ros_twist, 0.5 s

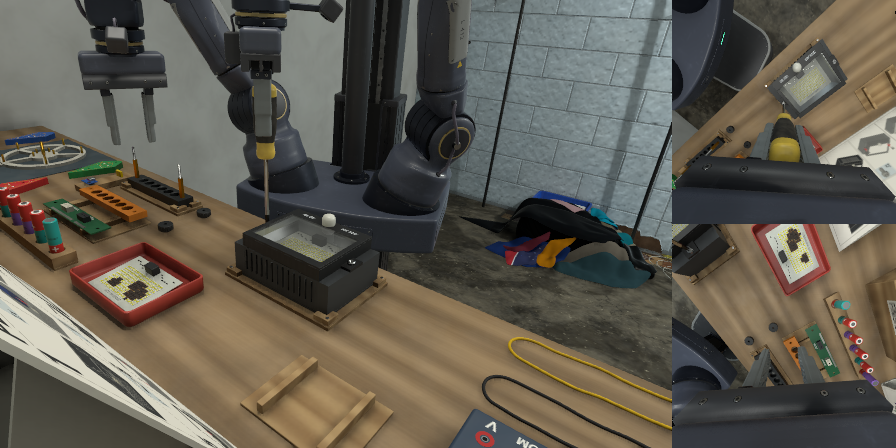R 425 -228 971, 0 0 -100, 72 -69 0, 39. L 433 2 1018, 0 0 -100, 90 44 0, 29. Base. Camera 978 285 1163, -86 -27 -43, -32 94 5

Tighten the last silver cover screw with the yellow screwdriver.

right_twist: {linear: {x: 0.000, y: 0.000, z: 0.000}, angular: {x: 0.00, y: 0.00, z: 0.00}}
right_gripper: {position: 0.039}
left_twist: {linear: {x: 0.000, y: 0.002, z: -0.017}, angular: {x: 0.00, y: 0.00, z: 0.66}}
left_gripper: {position: 0.000}
cmd_vel: {linear: {x: 0.000, y: 0.000}, angular: {z: 0.000}}
